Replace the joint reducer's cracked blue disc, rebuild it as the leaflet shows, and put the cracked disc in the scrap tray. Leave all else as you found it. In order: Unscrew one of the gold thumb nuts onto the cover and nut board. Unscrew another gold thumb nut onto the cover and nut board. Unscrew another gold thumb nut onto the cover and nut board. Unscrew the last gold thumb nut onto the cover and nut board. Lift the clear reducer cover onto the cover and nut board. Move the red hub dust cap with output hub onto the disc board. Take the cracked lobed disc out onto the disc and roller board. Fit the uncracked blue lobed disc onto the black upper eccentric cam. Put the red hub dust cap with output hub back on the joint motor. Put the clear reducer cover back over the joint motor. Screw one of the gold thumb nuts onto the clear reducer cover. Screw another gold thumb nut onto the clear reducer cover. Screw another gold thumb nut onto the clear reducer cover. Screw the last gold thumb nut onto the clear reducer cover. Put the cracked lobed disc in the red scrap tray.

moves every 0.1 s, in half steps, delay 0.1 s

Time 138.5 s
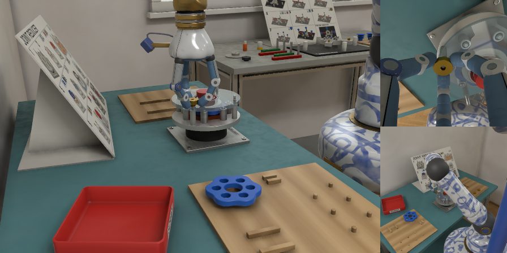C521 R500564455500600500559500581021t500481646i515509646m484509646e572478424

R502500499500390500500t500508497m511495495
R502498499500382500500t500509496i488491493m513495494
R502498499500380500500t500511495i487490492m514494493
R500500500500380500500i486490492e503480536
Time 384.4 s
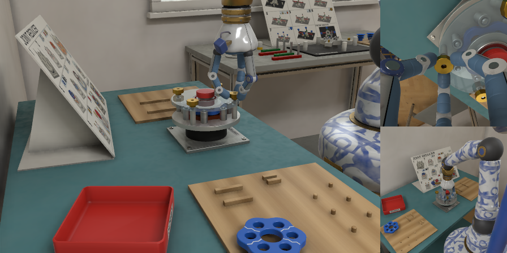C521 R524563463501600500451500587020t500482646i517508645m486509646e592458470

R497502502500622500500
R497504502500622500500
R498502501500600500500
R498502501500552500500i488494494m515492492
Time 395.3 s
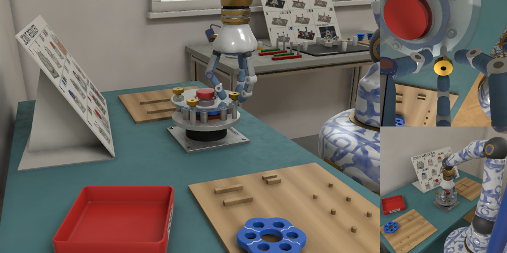C521 R523563463500600500600500504033t500475646i521512647m479512646e591459479

Rt500502500i498499500m502499500
Rt500504500i496498500m504498500
hold
Rt500504500i496498500m504498500
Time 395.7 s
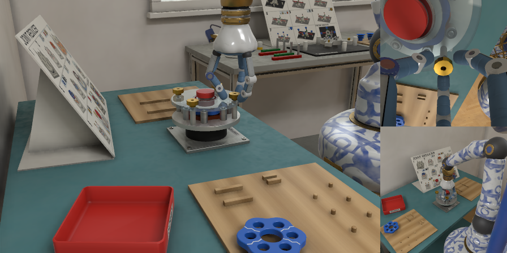C521 R523563463500600500600500504028t500478646i519511647m481511646e591459479

Rt500504501i496498500m504498500
Ri496497500m500500499
Rt500499500i499499500m501499500
Rt500504498i494497497m507496497
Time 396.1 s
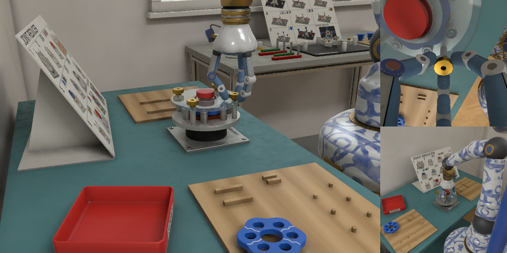C521 R523563463500600500600500504024t500480647i516509647m481511647e591459479

Rt500508495i490494494m513493494
Rt500509496i490494494
R500498500500508500500
R500498500500550500500t500507497
R500498500500594500500m511493495
R500498500500614500500t500508497i489496495m511492494
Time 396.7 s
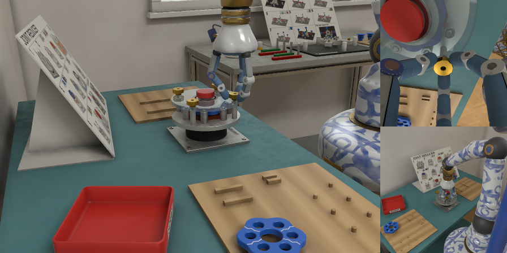C521 R523563463500600500599500489021t500482646i516508646m483511646e591459478

R500498500498618501500t500509496i487495494m512491494
R500498500498622501500t500510496i485494493m513490493
R500498500500620500500t500510495i484494492m514489492
R498498501499620498500
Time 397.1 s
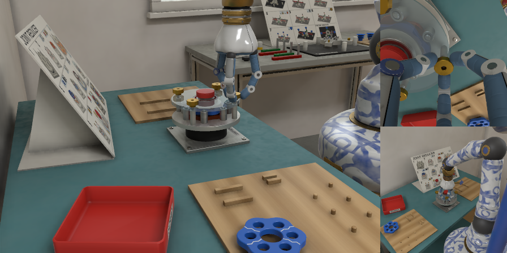C521 R523563463499600500555500417021t500482646i516508646m484510646e592458474

R498498501499620498500
R498498501500620500500
R498498501500622500500
R498498501498622501500
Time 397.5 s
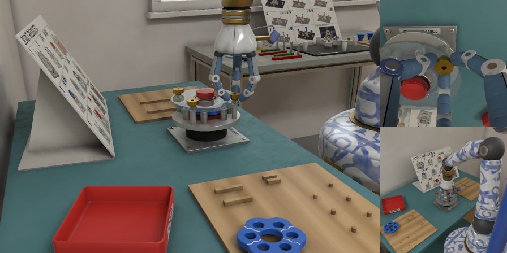C521 R523563463500600500470500405020t500483646i516509646m484510646e592458472

R498498501498622501500
R499498503500620500500
R499498503500620500500m512489493
R499498503498622501500
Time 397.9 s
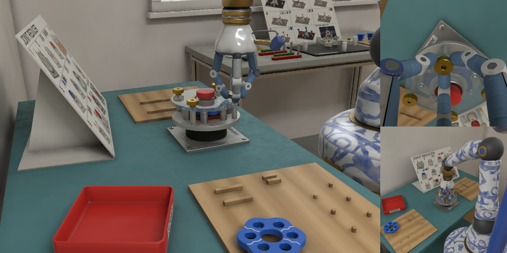C521 R523563463500600500407500464020t500482646i516508646m485510646e592458471

R499498503498622501500
R499498503499620498500
R501498502499620498500e499500506
R501498502500622500500
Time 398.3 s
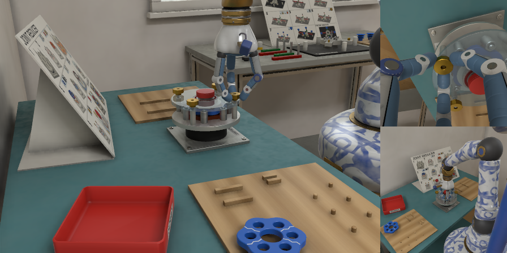C521 R523563463500600500414500550020t500482646i516508646m485509646e592458470

R501498502500622500500
R501498502500620500500
R501498502498620501500
R501498502498622501500t500512495i484496492m512490493
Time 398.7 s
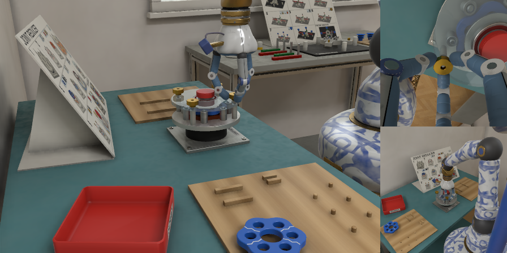C521 R523563463501600500485500599020t500481646i516508646m484509646e592458470

R500498500500614500500
R500498500500570500500
R500498500500524500500
hold
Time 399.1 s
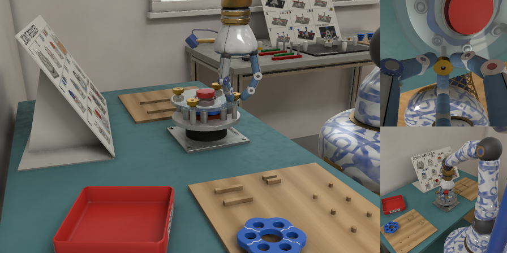C521 R523564463500600500557500582020t500482646i515509646m483509647e592458469

Rt500509496i488495494m512492494
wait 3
Rt500508497i490496496m510493495
R502496499
hold
Ri490495495m510494495
hold
Rt500504498i495498497m505497497
R501498502t500500499i499500500m500499500
R501498502500498500500t500499500i501501500m499500500
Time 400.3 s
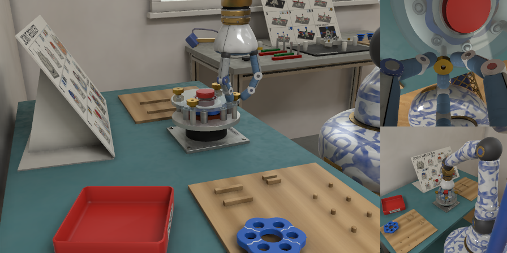C521 R523563463500600500558500581022t500481646i516509646m483509647e592458469

R500498500500494500500t500499500i501501500m499500500
R500498500500470500500t500498500i502501500m498501500
R500500500500426500500t500498500i502502500m498501500
R500500500500394500500t500496500i504502500m497502500
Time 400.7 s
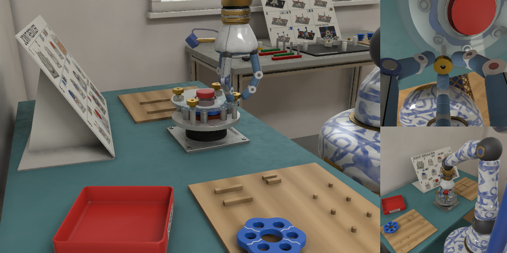C521 R523563463500600500543500590026t500478647i518510647m481510647e592458469

R500500500501384502500
R500500500501380502500m498502500
R500500500502380499500
R500500500502378499500
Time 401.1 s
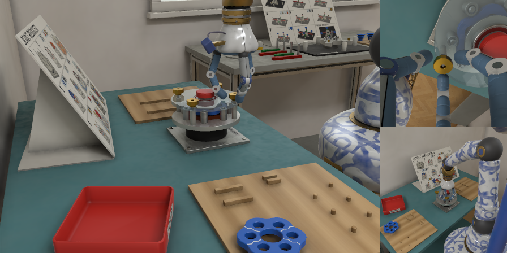C521 R523563463500600500460500592033t500475647i521512647m478512647e593458469

R500498500502378499500e501502509
R501498502500380500500
R501500502500380500500
R500500500500378500500
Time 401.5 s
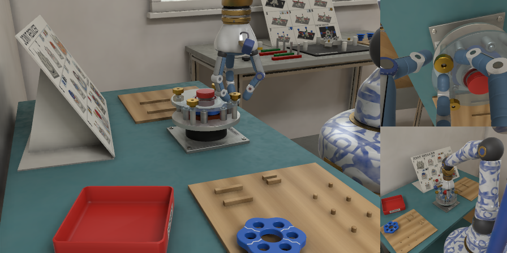C521 R523563463500600500403500525034t500475647i521512647m478512647e593458471

R500500500502380499500
R500500500502378499500
R500500500500378500500
R500498500500380500500
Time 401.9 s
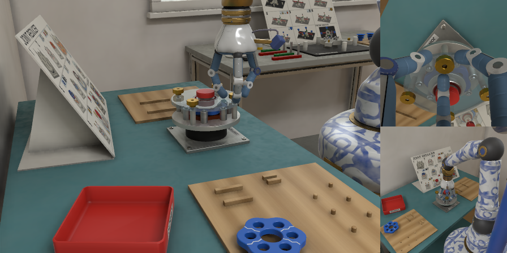C521 R523563463500600500421500439034t500475647i521512647m478512647e592458471

R500500500501382502500e499500510
R500500500501380502500
R501500502502380499500
R500498500502378499500
